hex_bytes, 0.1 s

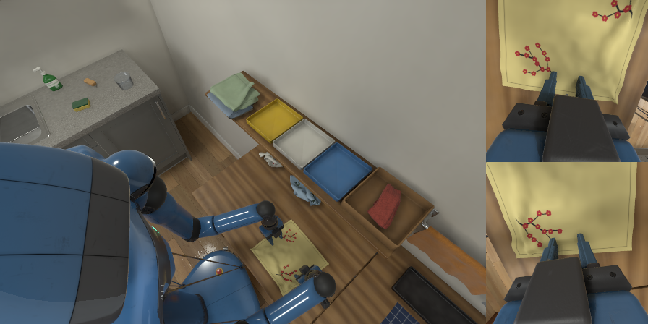R 153 1121 142, -17 95 26, 82 -1 57, 40. L 51 1121 293, 18 95 -25, -82 0 -57, 40. Base. Camera 1138, -7 84 54, 100 9 0

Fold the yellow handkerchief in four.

800800800800800800A5B8018017FA807802804A42800800800
